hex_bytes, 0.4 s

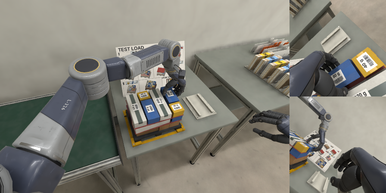R 404 435 263, -37 70 61, -36 -71 60, 21, tips 15 28 124, 21 65 126, 4 64 125, -13 65 122, -27 67 110. L 128 481 472, -33 94 -9, -90 -34 -26, 57, tips 15 -11 124, 21 -83 126, 4 -83 125, -13 -83 122, -27 -86 109. Base. Camera 640, 0 73 69, 100 0 0

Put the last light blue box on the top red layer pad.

800800800800800800C72800800800800800800800800800800800800800800800809863823800800800673800800800800800800800800800800800800800800800800800800
